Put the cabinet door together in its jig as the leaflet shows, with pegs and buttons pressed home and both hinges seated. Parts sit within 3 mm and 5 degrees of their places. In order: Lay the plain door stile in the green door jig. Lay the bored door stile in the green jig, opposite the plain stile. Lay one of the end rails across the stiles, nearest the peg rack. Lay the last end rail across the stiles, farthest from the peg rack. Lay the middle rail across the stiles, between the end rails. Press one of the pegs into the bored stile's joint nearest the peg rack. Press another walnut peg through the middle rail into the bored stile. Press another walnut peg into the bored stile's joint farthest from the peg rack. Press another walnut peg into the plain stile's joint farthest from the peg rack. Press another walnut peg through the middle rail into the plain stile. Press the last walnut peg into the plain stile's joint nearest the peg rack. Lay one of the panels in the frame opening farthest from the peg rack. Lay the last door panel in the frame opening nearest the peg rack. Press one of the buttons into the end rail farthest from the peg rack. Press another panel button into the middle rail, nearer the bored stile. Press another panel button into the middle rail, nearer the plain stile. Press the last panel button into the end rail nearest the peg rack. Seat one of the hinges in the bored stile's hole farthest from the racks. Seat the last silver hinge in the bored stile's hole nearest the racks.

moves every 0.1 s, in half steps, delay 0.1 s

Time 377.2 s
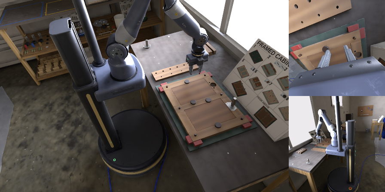C547 R554690466500600500596500527046e506560465

R434500570
R435500571503502501500
R435500576
R436498575500502500500
R437498576
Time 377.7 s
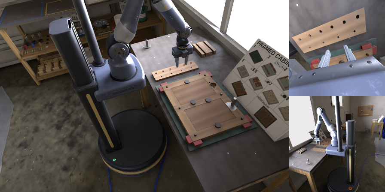C547 R535690488500600500597500525046e497556476

R440500573
R436502575503502501500
R436504570
R436504570501502502500
R437502572
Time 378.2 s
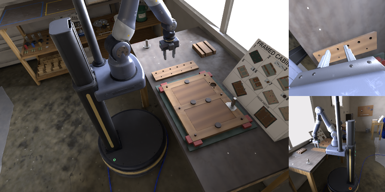C547 R519690506500600500597500524046e489555488

R437500572
R437500572503502501500
R436502575
R436500575
R439500575500502500500
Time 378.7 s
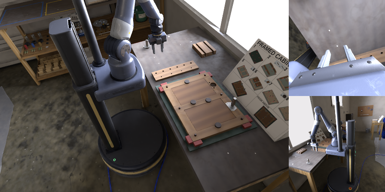C547 R502691526500600500597500523046e480556499

R446504579
R454510586501502502500
R466522590
R476530592
R481530589
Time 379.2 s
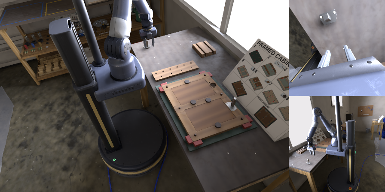C547 R489695552500600500598500522046e474563514

R483524583503502501500
R487516567
R491510546
R497506523
hold
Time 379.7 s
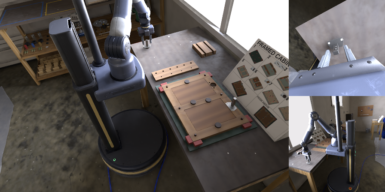C547 R486700567500600501598500521046e473570523

hold
hold
hold
hold
R501498497
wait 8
R501504497
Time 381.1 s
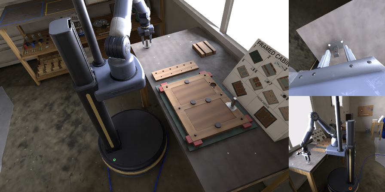C547 R487700567500600501598500521046e473570523

R501508497
R499514498
R499516498
R499518498499502498500
R500518496
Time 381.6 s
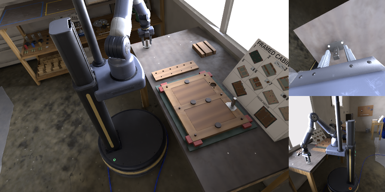C547 R487704567500600501598500520046e473572526

R498516497
R498510497
R499504498
hold
hold
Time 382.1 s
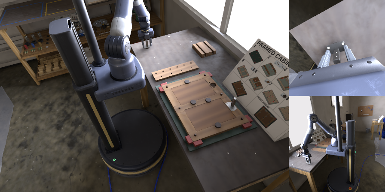C547 R486707567500600500598500520046e474574527

R501498497498500501460
R501498497498500501460
R499500498500500500460
R499500498502500499467
hold
hold
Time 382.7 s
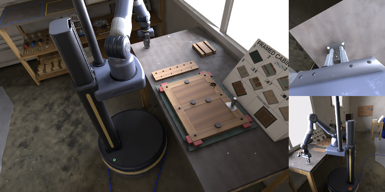C547 R486707567500600500598500520015e474574527

hold
hold
R499490498
R501482497
R504468495
R512456489
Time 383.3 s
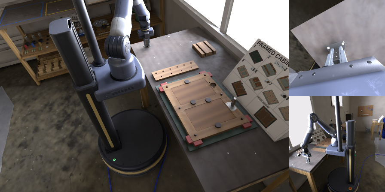C547 R487703567500600500598500520015e473572525

R525444475500494500500
R536444462500488500500
R549460445498478501500
R558484435498470501500
R562494431500466500500
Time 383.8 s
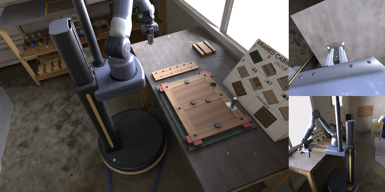C547 R499692553500600500592500538015e478563513

R561496429500466500500
R561496429500468500500
R561496429500468500500
R563496428499466498500
R561496429499466498500
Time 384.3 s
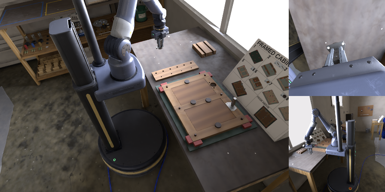C547 R516692534500600500576500565015e487560503

R564494430500466500500
R563494428500466500500
R561494429499466498500
R564494425499466498500
R564496425500468500500
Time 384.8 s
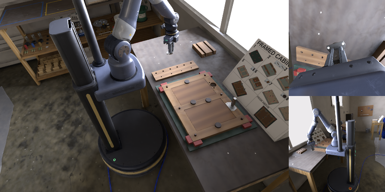C547 R533690515499600500552500585015e496559492

R561498425498468501500
R557500429499468498500
R557502426499470498500
R555502426500472500500
R552498425500470500500
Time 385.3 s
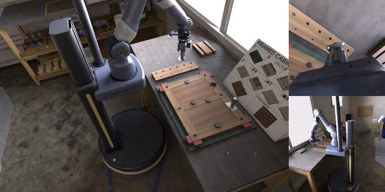C547 R548691495499600500526500596015e504561481

R552500425499470498500
R555502423499470498500
R556502427500472500500
R559500425500472500500
R557500426499472498500
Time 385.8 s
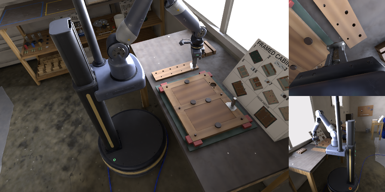C547 R564691475499600501499499600015e512565470

R555500426499470498500
R552500425499470498500
R552502425500472500500
R553510427498476501500
R550520430497480499500
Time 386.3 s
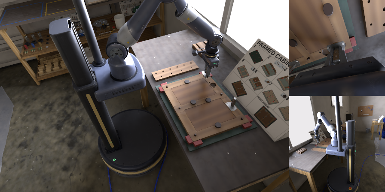C547 R577692456499600500475500597015e520572459

R539524446499488498500
R524524466
R510514485
hold
hold
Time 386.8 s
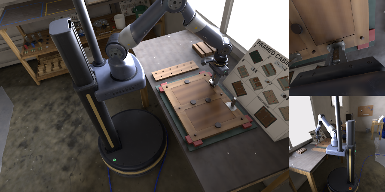C547 R584697448499600500470500595015e525578454

R497498499500498500500
hold
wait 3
R498498501
R497498502
hold
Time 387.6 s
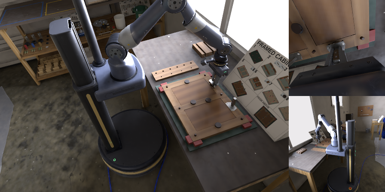C547 R583697448499600500469500595015e525578454

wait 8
R498500501
R498504501
R497506499
R497504499
R499504498
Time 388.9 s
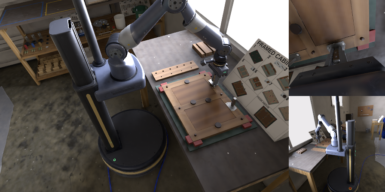C547 R583699448499600500469500595015e525579454

R499504498
R497504499
R497502499
R497502499
R497502499
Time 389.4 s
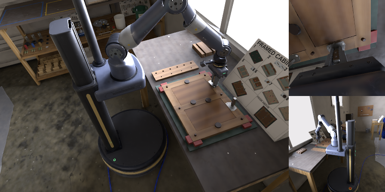C547 R583700448499600500469500595015e526580454

R497504499
R497504499
R497504499
R497504499
R497504499
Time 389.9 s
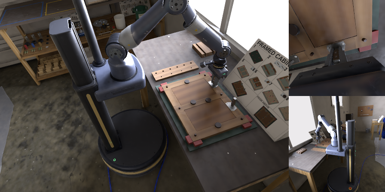C547 R583702448500600500469500595015e526580454

R497504499
R497504499
R497506499
hold
R497498499500500500500
hold
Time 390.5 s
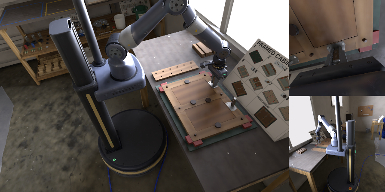C547 R583702448500600500469500595015e526580454

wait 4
R497502499
R496506500
R496512500
R496516500
R496518500
R496520500
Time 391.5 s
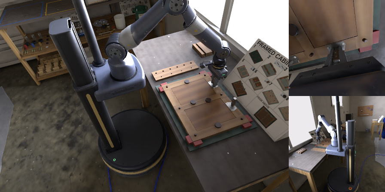C547 R583702448500600500469500595015e527581454

hold
hold
R496522500
hold
hold
R496520500
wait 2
R498506501
R498512501
hold
R498508501500500500531
R498506501
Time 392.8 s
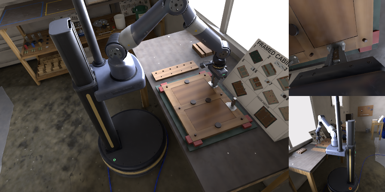C547 R583702448500600500469500595015e526581454

R498504501
hold
hold
hold
hold
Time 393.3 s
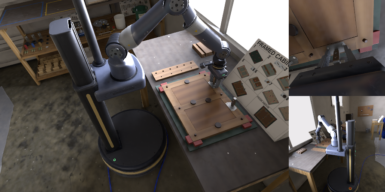C547 R583702448500600500469500595046e527581454

R499492498
R497484499
R497478499
R497472499500502500514
R494464497
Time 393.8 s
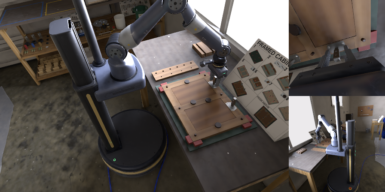C547 R583698448500600500470500595049e525578454

R484458493500500500540
R467450486500500500532
R452444479
R445444471
R442448466
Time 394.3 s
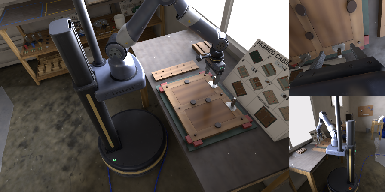C547 R572683443500600500470500595090e514567453

R442450459
R445450455
R446454452
R446458452
R446458452
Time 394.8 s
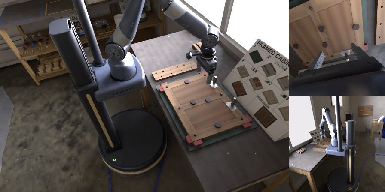C547 R558672432500600500470500595090e498556449

R448456453
R445454451
R444456449
R446456448
R448460453
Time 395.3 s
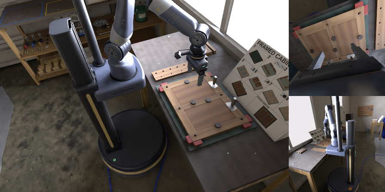C547 R544660418500600500470500595090e483550447

R458468462
R471478473
R486490487
R495498496
hold
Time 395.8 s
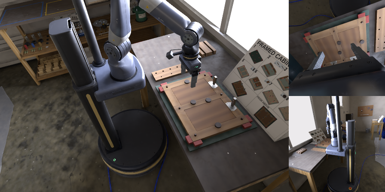C547 R537655412500600500470500595090e477548447

R500500500
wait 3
R501500502
hold
R500500500
hold
